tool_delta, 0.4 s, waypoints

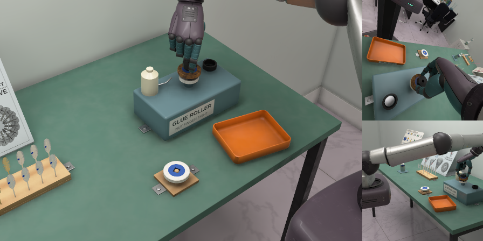R 52 649 933, 0 100 0, -8 0 -100, 20, tips 15 22 124, 15 69 125, 7 45 63, -10 42 56, -22 42 51. Camera 791, 3 66 75, 100 -4 0

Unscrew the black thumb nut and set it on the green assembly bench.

R500500500500500500507t500496500i500507500m500499510r500498505l501496507
